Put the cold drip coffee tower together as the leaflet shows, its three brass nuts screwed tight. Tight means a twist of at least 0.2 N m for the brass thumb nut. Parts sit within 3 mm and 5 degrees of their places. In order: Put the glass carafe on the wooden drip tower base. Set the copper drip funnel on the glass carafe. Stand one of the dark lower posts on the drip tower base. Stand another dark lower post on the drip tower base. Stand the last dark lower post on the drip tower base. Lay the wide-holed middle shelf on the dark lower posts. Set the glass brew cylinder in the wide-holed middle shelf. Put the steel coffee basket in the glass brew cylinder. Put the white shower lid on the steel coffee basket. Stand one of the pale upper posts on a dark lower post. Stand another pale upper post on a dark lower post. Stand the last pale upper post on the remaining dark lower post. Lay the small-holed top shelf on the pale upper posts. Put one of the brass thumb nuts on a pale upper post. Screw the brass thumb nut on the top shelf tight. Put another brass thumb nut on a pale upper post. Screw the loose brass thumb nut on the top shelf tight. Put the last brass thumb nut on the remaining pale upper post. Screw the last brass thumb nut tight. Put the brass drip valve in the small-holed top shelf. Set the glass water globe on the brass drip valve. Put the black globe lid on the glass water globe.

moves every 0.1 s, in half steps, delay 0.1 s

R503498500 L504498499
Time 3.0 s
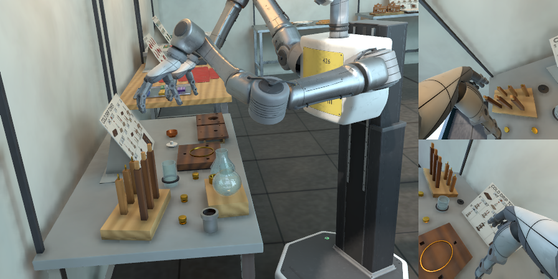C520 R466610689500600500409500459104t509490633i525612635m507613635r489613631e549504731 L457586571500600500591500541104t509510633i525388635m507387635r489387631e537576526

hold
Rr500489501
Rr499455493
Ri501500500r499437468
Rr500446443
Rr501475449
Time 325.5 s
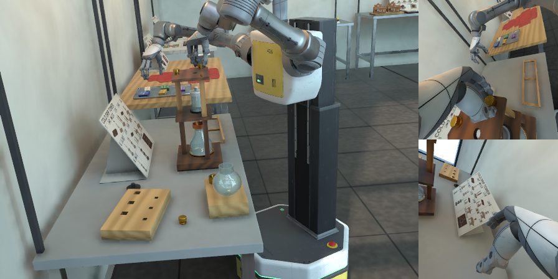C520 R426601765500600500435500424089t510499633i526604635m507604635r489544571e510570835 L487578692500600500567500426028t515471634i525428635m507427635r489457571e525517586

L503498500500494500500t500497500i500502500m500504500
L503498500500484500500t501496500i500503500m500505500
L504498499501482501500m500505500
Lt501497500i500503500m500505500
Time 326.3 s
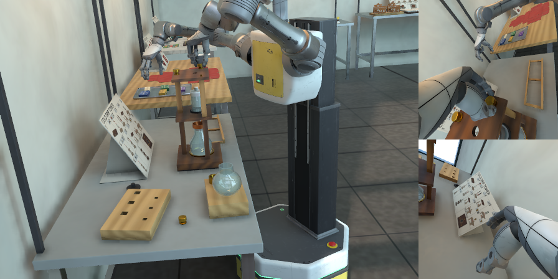C520 R426601765500600500435500424089t510499633i526604635m507604635r489544571e510570835 L487578692500600501574501433022t515470634i525432635m507431636r489457571e525516587

L503504500499532499500i500502500
L504502499499560501500t501493499i500501499m500503499
L501500499500582500500t501488497i499503498m500506498r500500497e461584479
L500500497500598500500t501484496i499505498m500507497e432632490
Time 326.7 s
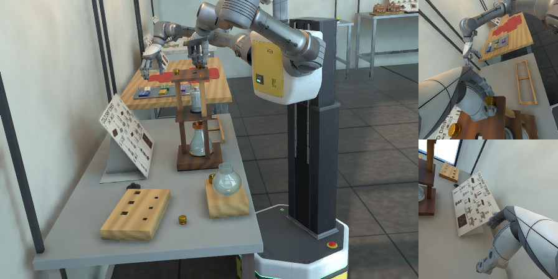C520 R426601765500600500435500424089t510499633i526604635m507604635r489544571e510570835 L487579692499600499549500413020t515469634i526434635m507432636r489457571e524520585

L500500497501608499500t501486496i499506498m499508497r500500497
L501500499500614497500t501487496i499507498r500500497
L504500502499618499500t501487496r500500497
L506498503499618499500t501487496r500500497
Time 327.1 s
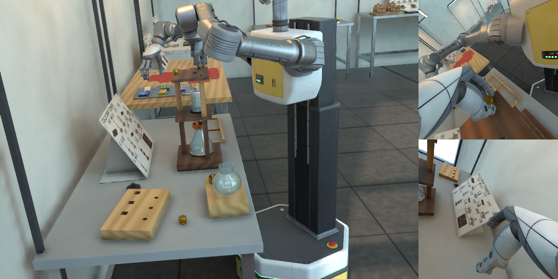C520 R426601765500600500435500424089t510499633i526604635m507604635r489544571e510570835 L486579691499600500471500404018t516467634i526434635m506432635r489457567e510544587

L504498502499612499500t501487496i499506498r500499497e446532603
L503500500499598499500t501487496r500499497e462506594
L503498500497572500500t500487496r500499497
L504498499497536500500t500487496
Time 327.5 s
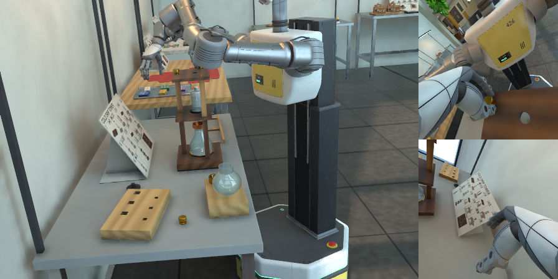C520 R426601765500600500435500424089t510499633i526604635m507604635r489544571e510570835 L486579692500600501413500451017t516468634i525435635m506433635r489456563e500552606

Lt500486496r500499498
Lt500489497i499504499m501506498
L503498500t500491498i499503499m501505498r500498499
Lt500491498
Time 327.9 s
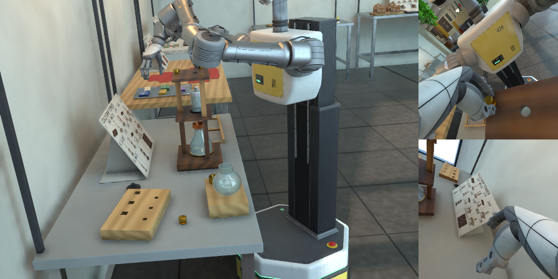C520 R426601765500600500435500424089t510499633i526604635m507604635r489544571e510570835 L487579691500600500409500459018t516468634i525435635m507433635r489455561e498552610

Lt500492498i500503499m500504498
L504496499500482500500t500497500i500501500m500502500r500501500
L504492499500460500500t500499500i500499500m499500500
L503494497500432500500t500500499m500499500e524480441
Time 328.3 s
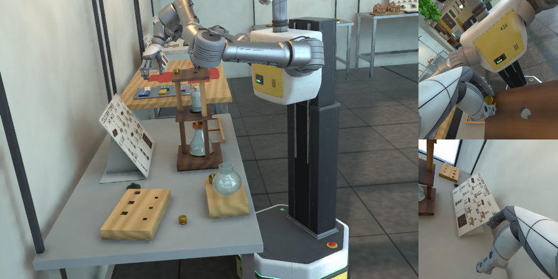C520 R426601765500600500435500424089t510499633i526604635m507604635r489544571e510570835 L486579692500600500413500451020t515469634i526435635m507432636r489454560e499551609

L503496497501410501500t500500499i500499500
L506496497501400501500i500499500m500498500
L506498497501400501500t500502500i500497500m500497500e554452424
L503498497501400501500t500503500
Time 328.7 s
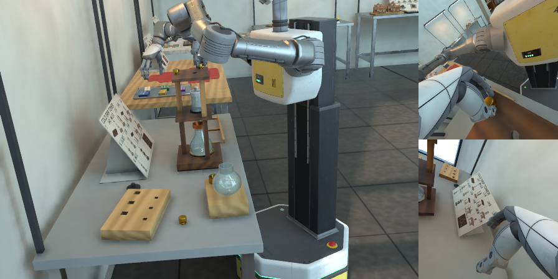C520 R426601765500600500435500424089t510499633i526604635m507604635r489544571e510570836 L487578692500600499461499408022t515470634i526433635m507430636r489454560e506546594

L503498500503398503500t500502500
L504498499503398503500t500500501i500499500r500500501
L506498500503402503500t500499500i500497500m500499500r500501504
L506496500503420503500r500501506
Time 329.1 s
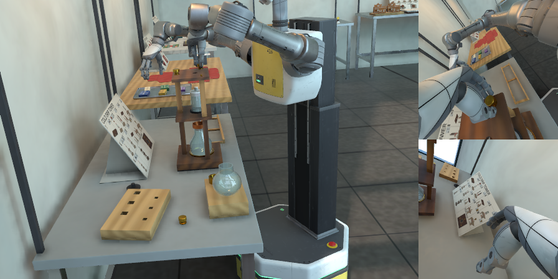C520 R426601765500600500435500424089t510499633i526604635m507604635r489544571e510570836 L486578691501600499535498406026t515472634i526430635m507428636r489454561e519528584

L504498499503440503500r500501506
L501498499501466501500t500501500i500499500r500501506e510474510
L501498499501488501500r500501505
hold
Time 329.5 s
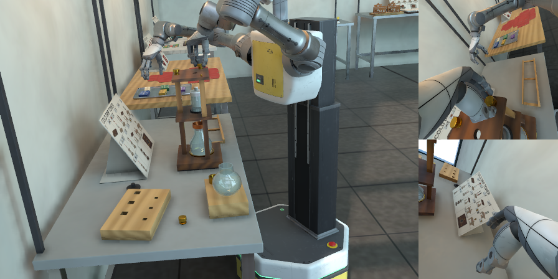C520 R426601765500600500435500424089t510499633i526604635m507604635r489544571e510570835 L486578692500600500567500426028t515471634i526428635m507427636r489456569e525517586

hold
L504500499500490500500m500502499r500500501
L504500499500480500500t501496501i500503501m500506500
L503498500499484501500
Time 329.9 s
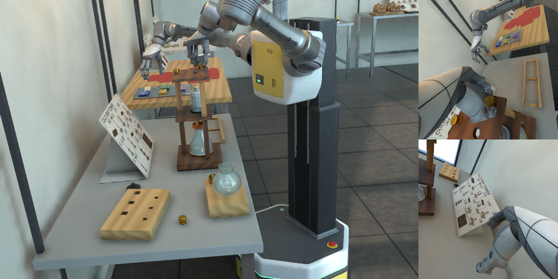C520 R426601765500600500435500424089t510499633i526604635m507604635r489544571e510570835 L487578692500600500571500429028t515472634i526428635m507428635r489457571e525517586

Lt501496500i500504500m500505500
Li500506500m500501500
Lt500499499i500506499
L504502499500506500500i500506500
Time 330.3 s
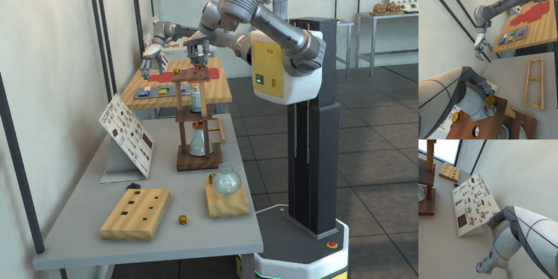C520 R426601765500600500435500424089t510499633i526604635m507604635r489544571e510570835 L486578692500600500574500433020t515469634i526433636m507432636r489457571e525515588

L504504499500518500500t500496499i500502499m500503499
L503504497500544500500t501490498i499503499m500505498r500500498
L503502497500570500500t501485497i499505498m500507497r500500497e481550480
L501502499500590500500t501484496i499507498m500508497r500500497e447610482
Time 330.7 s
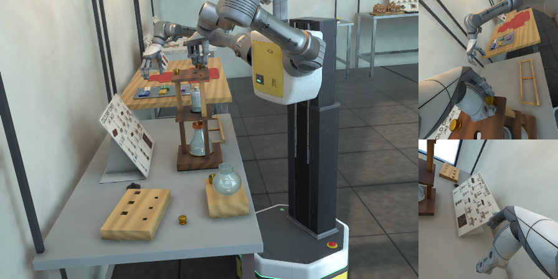C520 R426601765500600500435500424089t510499633i526604635m507604635r489544571e510570835 L487579692500600499557500418018t515468634i526434636m507433635r489456570e524518586

L500502500501600499500t501485496r500500497e426638501
L500502497500610497500t501486496m499508497r500500497
L503502500499616499500t501486496r500500497
L504502502499620499500t501486496r500500497
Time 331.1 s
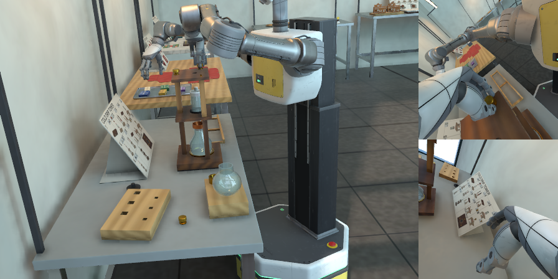C520 R426601765500600500435500424089t510499633i526604635m507604635r489544571e510570835 L486579691499600500484500401017t516467634i526435636m507433636r489456566e512541585

L504502502499618499500t501486496r500499497
L503502500499606499500t501486496r500499497e452520601
L503502500499592499500t501486496i498506498r500499497e466500590
L503500500499558499500t501486496
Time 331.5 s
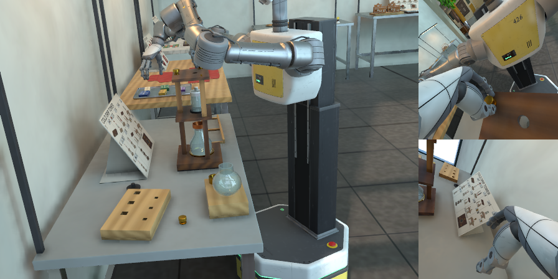C520 R426601765500600500435500424089t510499633i526604635m507604635r489544571e510570835 L486579692499600501417500444017t516467634i526435635m506433635r489456563e500552603

L503500500497524500500t501486496r500499498
Lt501486496
Lt501486496r499498499
Lt501486496
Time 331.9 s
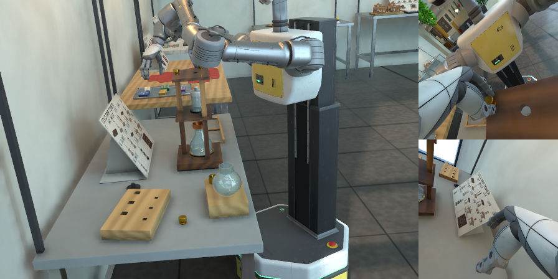C520 R426601765500600500435500424089t510499633i526604635m507604635r489544571e510570835 L486579692500600501408500460017t516467634i526435635m506433635r489454560e498552611

L503500500499492499500t500492498i499504499m500505498r500499500
L504496499500472500500t500499500i500501500m500501500r501501500
L504494499500448500500t500501500i500499500m500499500
L506496497500424500500e530480430
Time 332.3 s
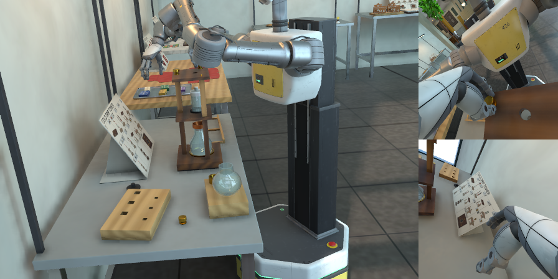C520 R426601765500600500435500424089t510499633i526604635m507604635r489544571e510570835 L486578692500600500415500447019t515469634i526435636m506432636r489454560e499551609

L504498496500406500500i500499500m500499500
L503496497501398501500t500500499i500498500m500498500
L504498499501398501500t499503500i500496500m500496500e559444425
L504498499501398501500t499504500i500495500m500495500
